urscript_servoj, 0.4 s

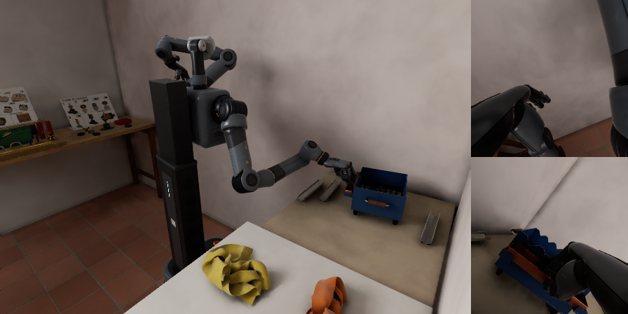R joints -16 27 6 111 -32 -73 75, 431 -566 863, 16 -42 -89, 33 -83 45, 0, tips 16 41 122, 24 55 125, 6 54 124, -14 43 57. L joints 124 7 53 136 -119 -115 -105, 143 355 1238, 0 1 -100, -92 -38 0, 96, tips 17 13 122, 29 -106 123, 6 -107 125, -18 -107 121. Torso joints 638. Base. Camera -605 -1108 1424, 56 74 -37, 79 -62 -4
servoj([-0.2854, 0.4759, 0.1073, 1.9346, -0.5507, -1.2765, 1.3040]) # right
rq_move(255) # right
set_thumb([0.016, 0.041, 0.122]) # right
set_index([0.024, 0.055, 0.125]) # right
set_middle([0.006, 0.054, 0.124]) # right
set_ring([-0.014, 0.043, 0.057]) # right
servoj([2.1580, 0.1253, 0.9272, 2.3709, -2.0690, -2.0048, -1.8257]) # left
rq_move(0) # left
set_thumb([0.017, 0.013, 0.122]) # left
set_index([0.029, -0.106, 0.123]) # left
set_middle([0.006, -0.107, 0.125]) # left
set_ring([-0.018, -0.107, 0.121]) # left
set_torso([0.638])
set_base([0.000, 0.000, 0.0000])

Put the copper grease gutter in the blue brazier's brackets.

servoj([-0.2840, 0.4749, 0.1089, 1.9471, -0.5451, -1.2890, 1.2933]) # right
rq_move(249) # right
set_thumb([0.016, 0.038, 0.122]) # right
set_index([0.024, 0.058, 0.124]) # right
set_middle([0.006, 0.058, 0.124]) # right
set_ring([-0.013, 0.043, 0.057]) # right
servoj([2.1591, 0.1269, 0.9281, 2.3705, -2.0689, -2.0040, -1.8267]) # left
set_base([0.000, 0.000, -0.0004])
